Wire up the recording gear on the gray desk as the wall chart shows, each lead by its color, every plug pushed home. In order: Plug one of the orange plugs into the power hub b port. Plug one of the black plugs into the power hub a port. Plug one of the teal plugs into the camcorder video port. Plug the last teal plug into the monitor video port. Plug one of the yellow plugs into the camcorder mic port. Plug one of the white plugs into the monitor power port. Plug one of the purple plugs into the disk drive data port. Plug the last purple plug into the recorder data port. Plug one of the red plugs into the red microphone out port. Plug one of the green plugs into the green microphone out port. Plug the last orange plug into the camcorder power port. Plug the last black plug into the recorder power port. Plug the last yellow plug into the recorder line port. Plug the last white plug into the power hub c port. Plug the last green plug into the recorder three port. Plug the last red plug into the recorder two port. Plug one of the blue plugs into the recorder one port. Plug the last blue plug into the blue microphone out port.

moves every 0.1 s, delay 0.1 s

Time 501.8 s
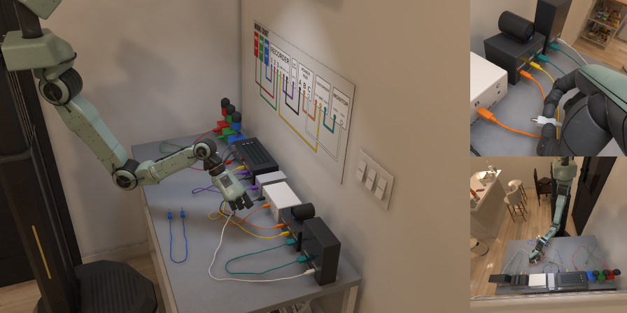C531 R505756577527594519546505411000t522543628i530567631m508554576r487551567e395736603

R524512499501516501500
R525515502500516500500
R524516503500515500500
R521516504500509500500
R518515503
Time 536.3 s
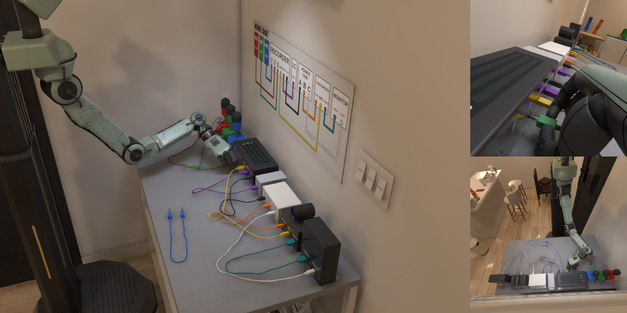C531 R496769669546589495537476410003t523540628i524569631m508555575r487552567e388734644

hold
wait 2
R500500500t501509496i502491496m500500499r500500499
R501500500t501508496i502492496
R502500500m501500500r499500500
R503500501t501508497m500500501r500500501
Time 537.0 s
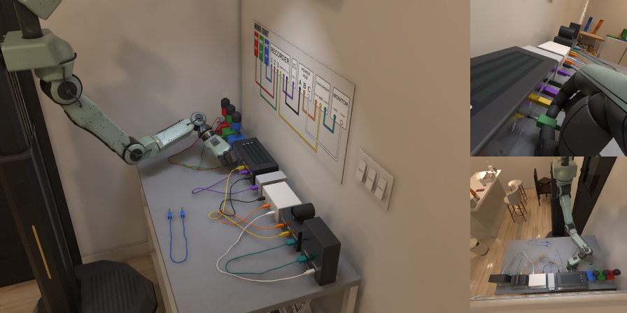C531 R496769669546589494537476410003t523540628i525569631m508555574r486552566e388734644

R503500502t501510496i501491495
R503500502t501511495i501489494
R503500501t502513494i502488493
R503500501t502515493i503486492
R503500501t502516492i503485491
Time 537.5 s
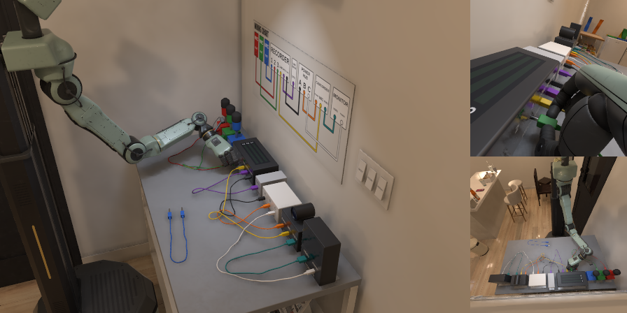C531 R497769669546589494537476410003t523540628i524569631m508555575r486552567e389733644

Rt503517492i503484491
R504500502
R505500502
R505500502
R505499502
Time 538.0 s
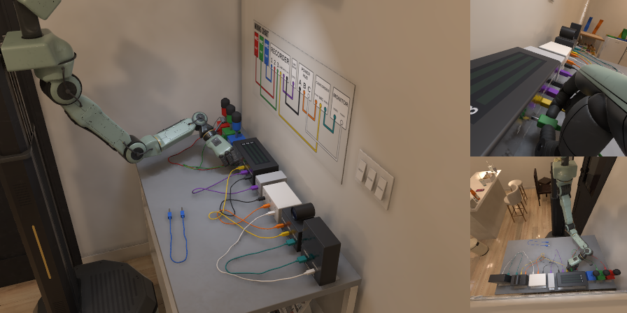C531 R497769669546589494536475410003t522540628i525569631m508555575r486552567e389733645

R506499502
R506500502
R506500503
R506500502
R506500502
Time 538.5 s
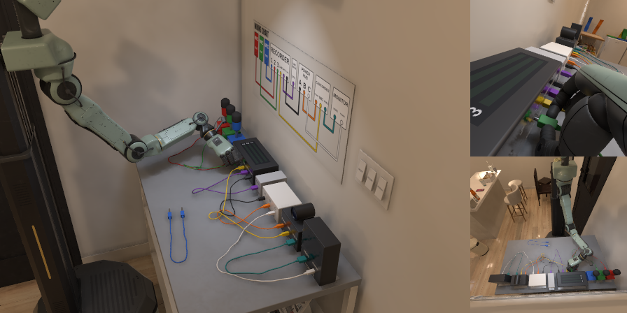C531 R498769670546589494536475410003t522540628i524569631m508555575r486552567e390732645

R506499502
R506499502
R506500502
R506500502
R505500502
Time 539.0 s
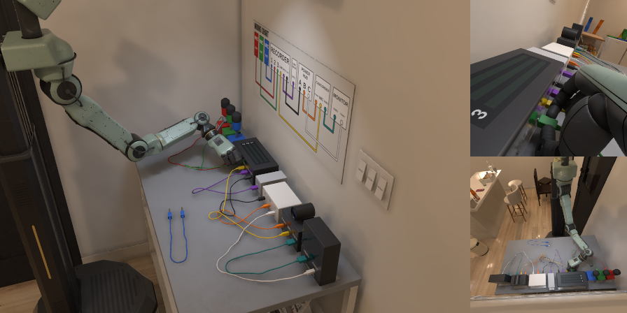C531 R500769670546589494537475410003t522540628i525569631m508555575r486552567e391731646

R505500502
R506500502
R506499502
R507499503
hold
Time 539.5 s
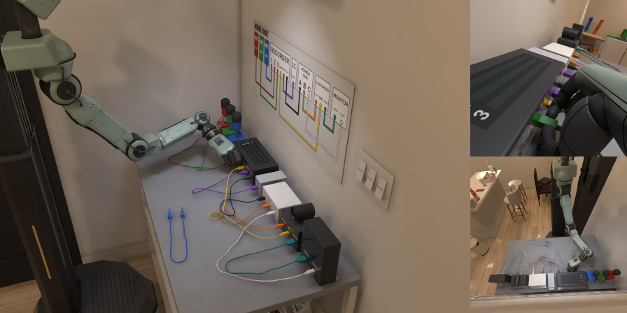C531 R500769670546589494536475410003t522540628i524569631m508555575r486552567e392731646

R501501500
hold
hold
hold
R502500500
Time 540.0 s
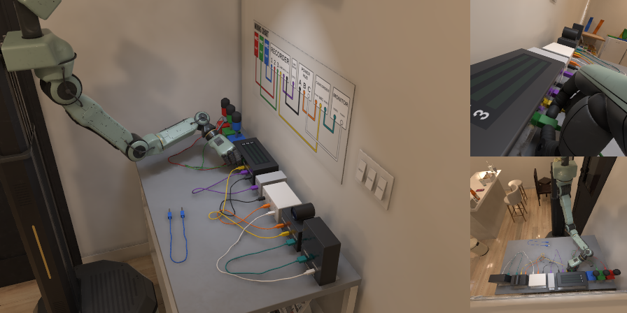C531 R500769670546589495537475410003t522540628i525569631m508555575r486552567e391731646

hold
R501500500
hold
R500499500
R499499500
R498500500
R498500499t503513494i502489494
R498500499t503509496i501492496m500500499r500500499
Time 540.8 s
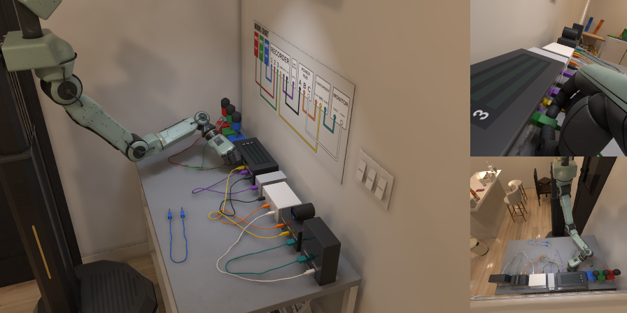C531 R500769670546589495537476410003t523540629i525569631m508555575r486552567e391731646

Rt502510495i501491495
Rt503512494i502489494m500499500r499500500
Rt502514493i502488493r500500501
Rt502516492i503486492
Rt502517491i503485491
Ri503484491
Ri502484490
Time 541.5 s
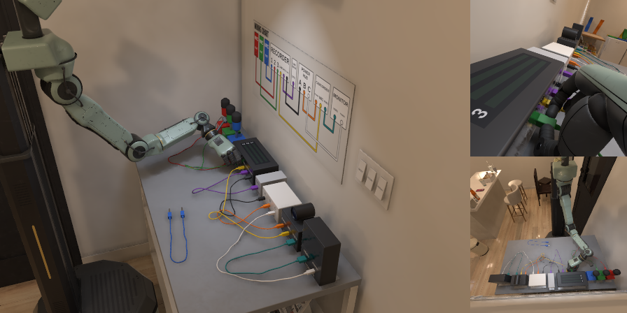C531 R500769670546589494537476410002t524540629i526569631m508554575r486552567e391731646

R499499500
Rt501511495i500488493
Rt501503499i501497499
R499499501t500499500i501500500
R499499502t500499500i500501500
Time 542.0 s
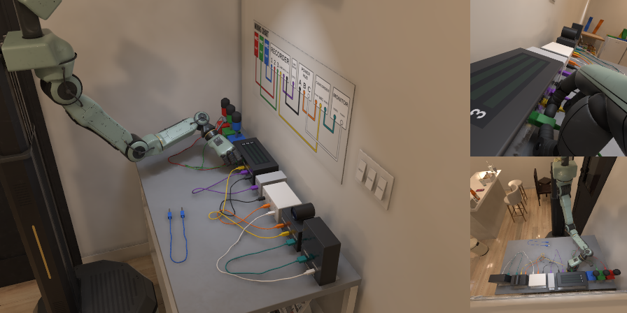C531 R499769670546589494536476410003t525540629i528569632m508554575r486552567e391731645

R499500502t500499500i500501500
Rt500499499i500501499
Rt500496499i500503499
Rt499496500i499506499m500499505r500498504
Rt498498501i497506499m500499507r500497507
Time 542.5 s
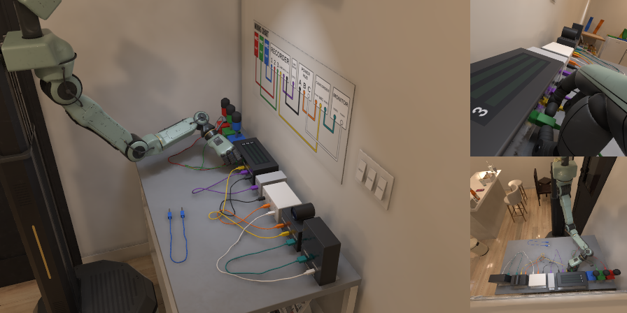C531 R499769671546589495537476410008t525536628i528573631m508554575r486552567e391731646

R500499500i497504499m500500507r500497508
R499497500m500500507r500499507
R498495500i498500500m500500507r500500505
R496492501r500500503
R495490502500499500500i499499500m500500503r500500502
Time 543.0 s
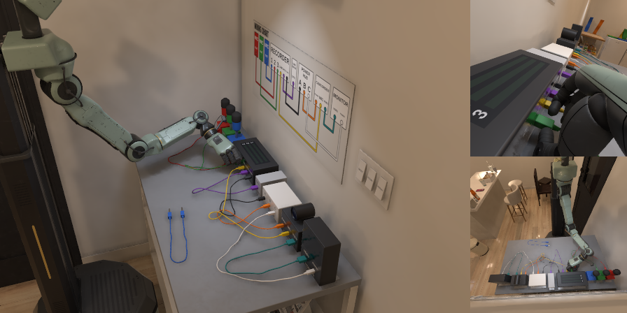C531 R498767671546589495537476410011t523535629i524578631m508552587r487549578e390732646

R493491503500497500500
R492494506500495500500m500500501
R491498509501492500500
R490501511501489500500
R490502512501488500500
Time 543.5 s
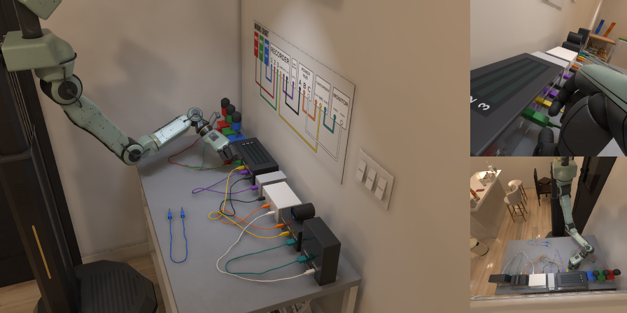C531 R494764675546589500546476414011t523535629i523578631m508552589r487549580e386734644

R490503511501489500500
R491504510501490500500
R493506509501492500500
R495509507
R497510505
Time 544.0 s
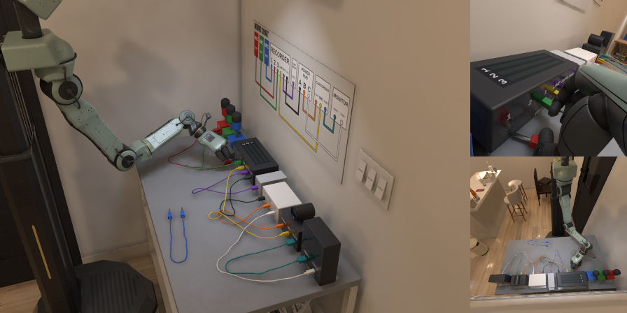C531 R489766681545589510561478424011t523535629i523578631m508552589r487549580e379739639

R499508503
R499505502
hold
hold
hold
hold
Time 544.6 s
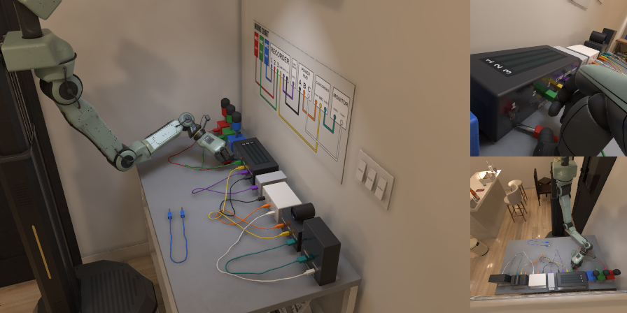C531 R489769682545589510561478424011t523535629i523578631m508552589r487549580e378739640

R500501500
R500502500
R500503500500500501500
R499504500
R499505500
R499506500
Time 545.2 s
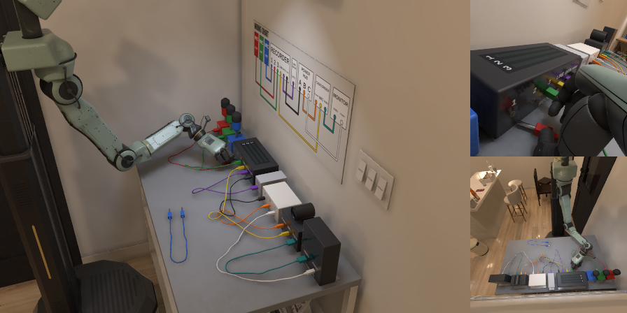C531 R488771682544589510561478424011t523535629i523578631m508552589r487549580e378739640

R500505499
R500505499
R500505500
R500505500
R500503500
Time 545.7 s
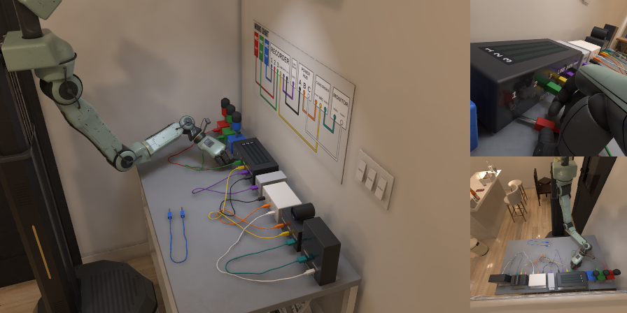C531 R488774682544589510561478424011t523535629i523578631m508552589r487549580e378739639

R500502500
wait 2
Ri500499500
Rt499504499i500495500
Ri501495500
Rt500504500i501495500
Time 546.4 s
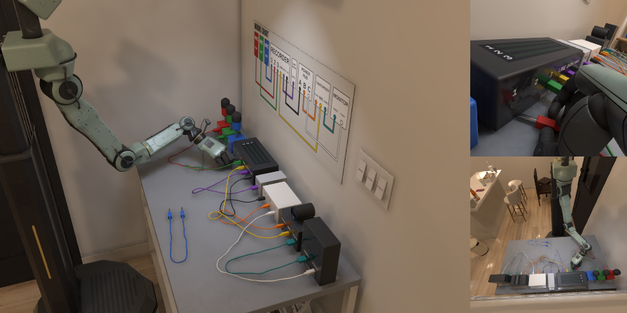C531 R488775682544589510561478424008t522537629i524575631m508552589r487549580e378739639

Rt500502500i501495500
Ri500495500
Rt500499499i500498499
R500501500t501507497i501492496m500500498r500500498
R500502500t502514493i503486492m500500496r500500496
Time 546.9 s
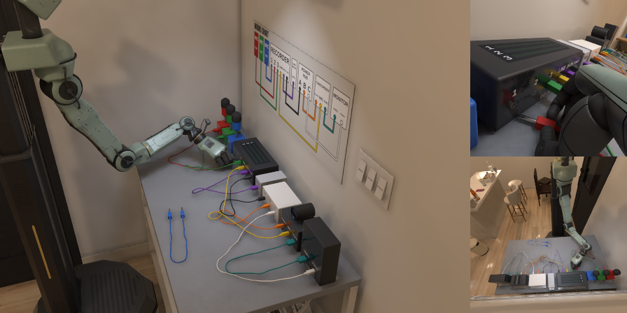C531 R488775682544589510561478424004t522539628i524570631m508552589r487549580e378739639

Rt502517492i503484491
Ri503485492m500500496r500500497
Rt502517492i501485492m500500496r500500497
Rm500500496r500500497
Rm500500496r500501497
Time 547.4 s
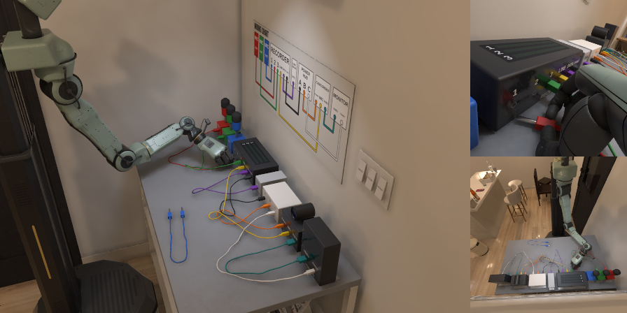C531 R488775682544589510561478424002t521540628i526568630m508553583r487549574e378739639

Rm500500496r500501497
hold
Rm500500497r500501497
hold
Rm500501498r500501498
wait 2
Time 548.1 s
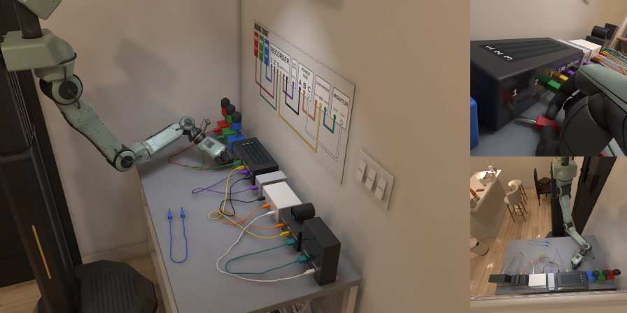C531 R488775682544589510561478424002t521540629i526568630m508553577r486551569e378739639

R500500499
R499499499
R498496499
R497493499499500500500
R496492499499503500500
R495493499500506500500
R495493499500508500500
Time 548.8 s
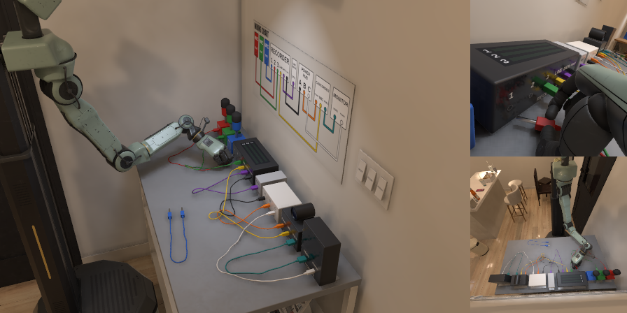C531 R487773682544589509560478423002t521540629i526568630m508554576r486551568e377739639

R495494498499510499500
R495495498499511499500
R496495498499511500500
R498496497499511500500
R500497496500511500500
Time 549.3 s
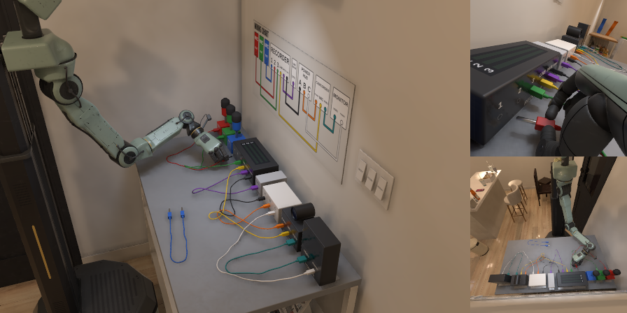C531 R484770680546589500545477414002t521540629i526568630m508554576r486551568e380737644

R501499496500511501500
R502499496500510501500
R502499497500509500500
R502499497500508500500
R502499498500506500500
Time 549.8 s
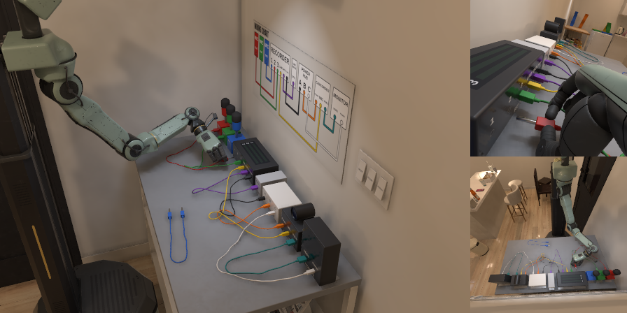C531 R485768678545589490526477406002t521540629i526568630m508554576r486551568e386732650

R501500499500504501500
hold
hold
hold
R500500500499500500500
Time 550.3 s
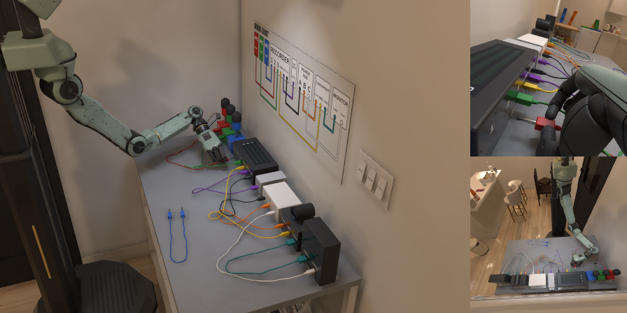C531 R485768677544589487519477405002t521540629i526568630m508554576r486551568e388730652

R500500500499500499500
R501500500498500499500
R501500501497500499500
R502499501497500498500
R502499501497500498500
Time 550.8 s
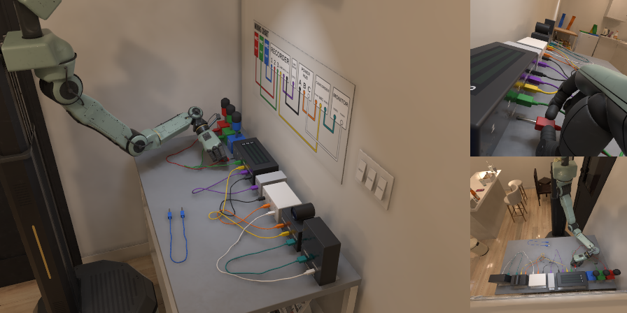C531 R486768677545588484519473406002t521540629i526568630m508554576r486551568e389729653

R502500501497500498500
R502500502497500498500
R502500501496500498500
R502499501497500498500
R501500501498500499500
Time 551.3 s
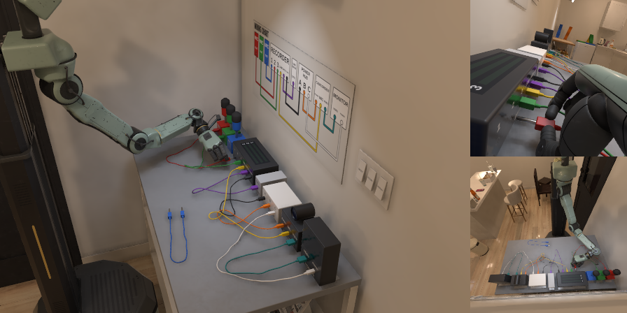C531 R487768677548585479518466407002t521540629i526568630m508554576r486551568e390727655

hold
hold
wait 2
R501500500
R502499500
R503499500
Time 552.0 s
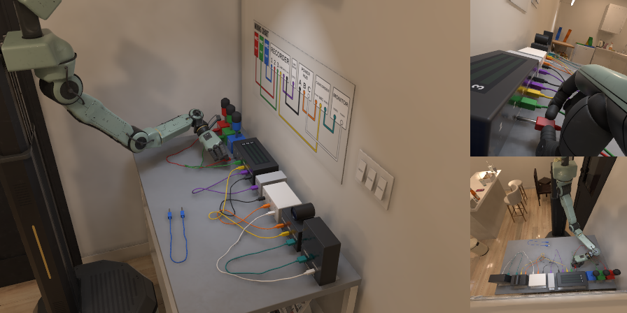C531 R487768677549584477518465408002t521540629i526568630m508554576r486551568e390727656

R503500501
R502500501
R502499501
R502500501
R503500501
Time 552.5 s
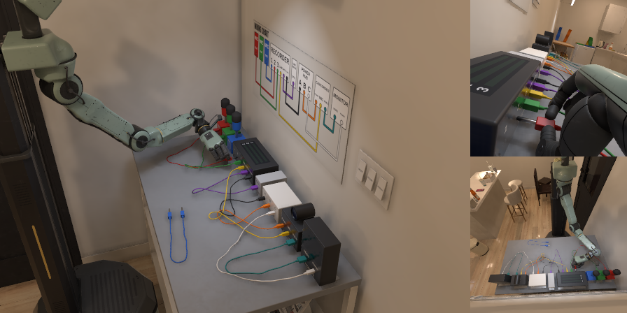C531 R489768678549584477517465408002t521540629i526568630m508554576r486551568e391726656

hold
R502500501
R503500501
R503499501
R503499501
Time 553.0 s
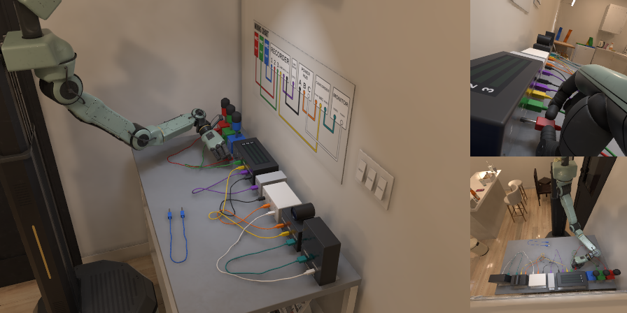C531 R490768678549584477518465408002t521540629i526568630m508554576r486551568e392724657

R503500501
R502500501
R503500501
R503500501
R503500501
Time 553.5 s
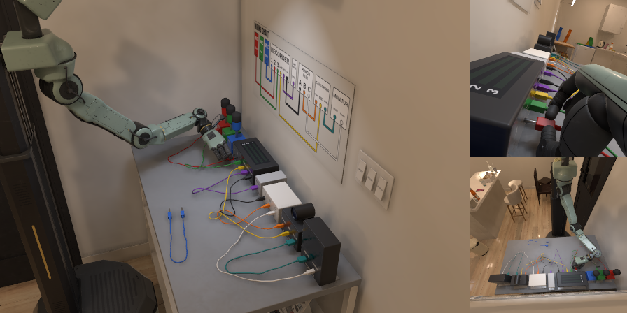C531 R492768679549584477517465408002t521540629i526568630m508554576r486551568e394723658

R500500500
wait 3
Rt504517491r500501499
hold
hold
R501500500
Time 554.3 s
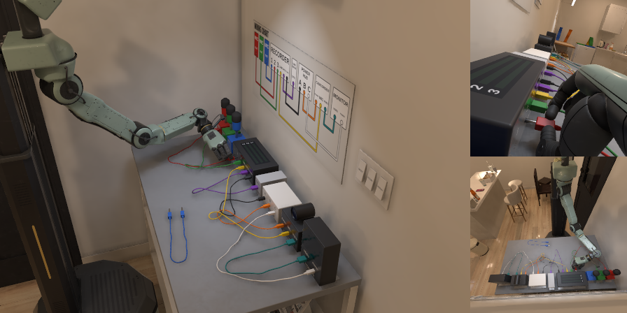C531 R492768679549584477518465408002t521540629i526567630m508554576r486552567e394723658

hold
R502499501
R503500501
R503500501
R503499501
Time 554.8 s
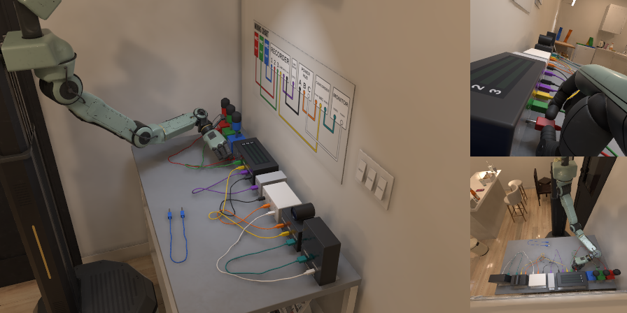C531 R492768679549584477518465408002t521540629i526568630m508554576r486552567e394722659

R504499501
R504500501
R504500501
R504500501
R504500501
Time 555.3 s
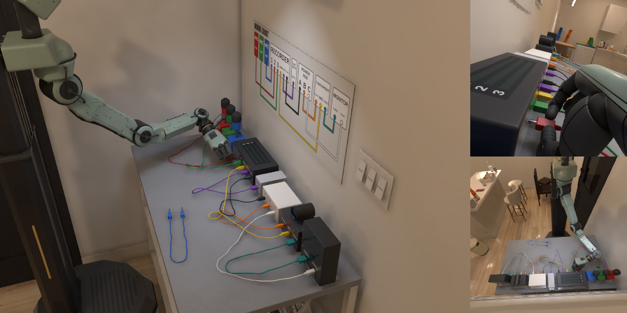C531 R493768679549584477518465408002t521540629i526568630m508554576r486552567e395721659

R504500501
R505500501
R506500501
R506500502
R506500502
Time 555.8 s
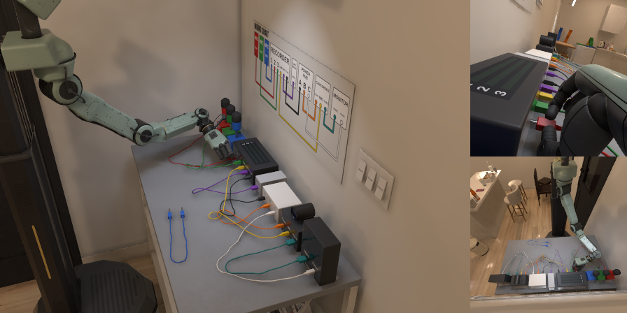C531 R494768680549584477518465408002t520540628i526568630m508554576r486552567e396721660

R506500501
R506500501
hold
R505500501
R506500501
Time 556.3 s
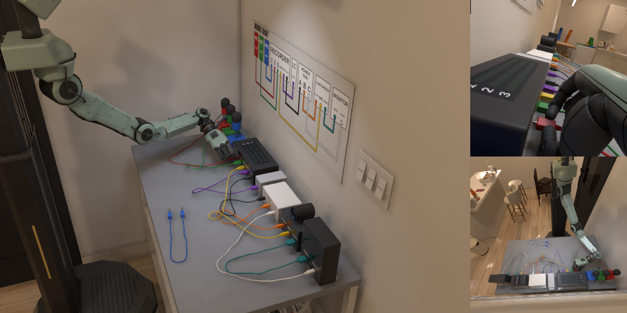C531 R495768680549584477517465408002t520540628i526568630m508554576r486552567e397720660

R506500501
R506500501
R506500501
R506500501
R506500501
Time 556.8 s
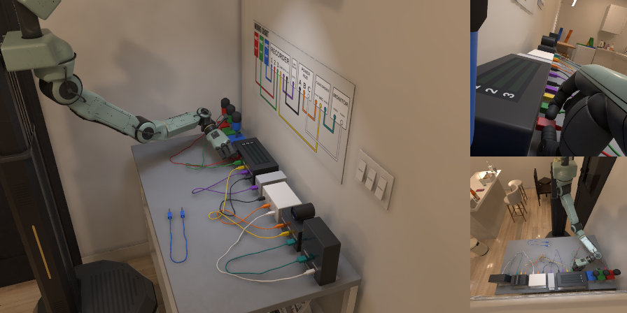C531 R496768680549584477518464408002t520540628i526568630m508554576r486552567e398718661

R507500502
hold
R501501500
hold
hold
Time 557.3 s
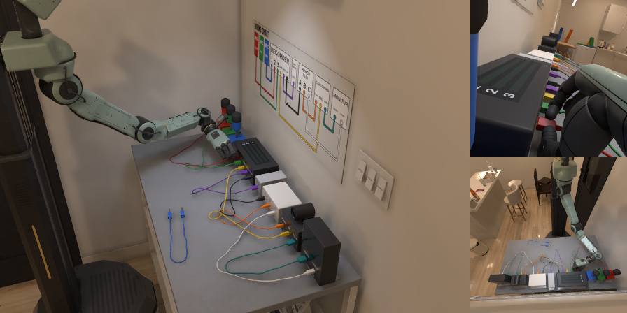C531 R496768681549584477518465408002t520540628i526568630m508554576r486552567e398718661

R502500500
hold
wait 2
R501500499
hold
R500500499t506517491
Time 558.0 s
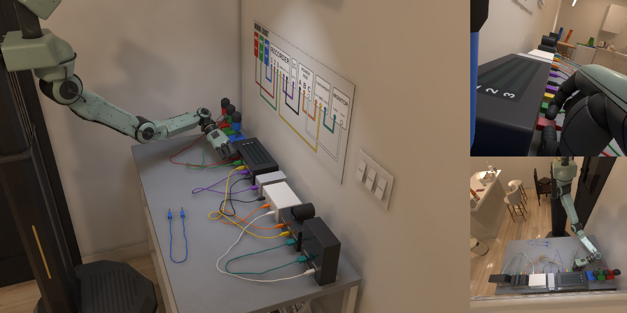C531 R496768681549584477518465408002t520540628i526568630m508554576r486552567e398718661

hold
R499500499
R499499499
hold
hold
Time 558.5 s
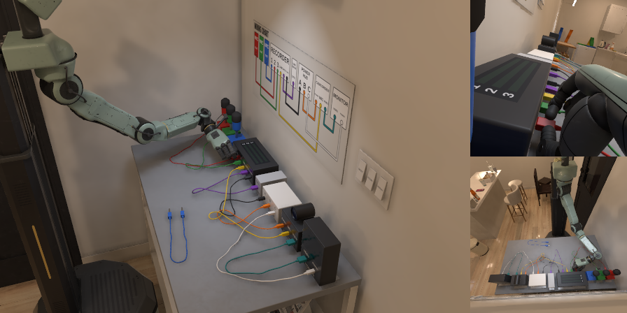C531 R496768680549584477518465408002t521540629i526568630m508554576r486552567e397719661

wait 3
Rt503509496i501493496
Rt500499500i500499500
R499500499i500501500
Rt500499500
R499500500i500501500
Rt500499500i500501500
Rt500495501i499506500m500500501r500500501
Rt501494501i499509500m500499506r500498505
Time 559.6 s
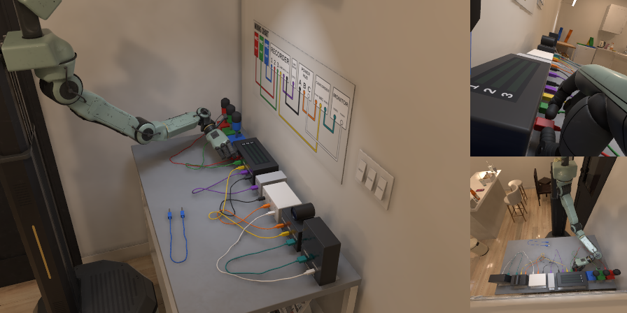C531 R496768680549584477518465408006t521537629i526570631m508554576r486552567e397719661

Rt501497500i498507500m500500507r500499506
Rt501502499i498502500m500500507r500499506
Rm500500507r500499506
R500500501t500503499m500499506r500498505
Rr500498504
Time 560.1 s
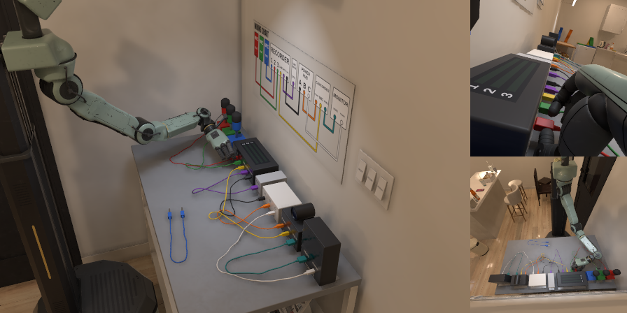C531 R496768680549584477518465408012t522534629i524577631m508553585r487550575e397719661

Rt500501500m500500502
Rr500500502
Rr500500501
hold
R498498500t500499500i500501500
R494496500
R489492500t500499500
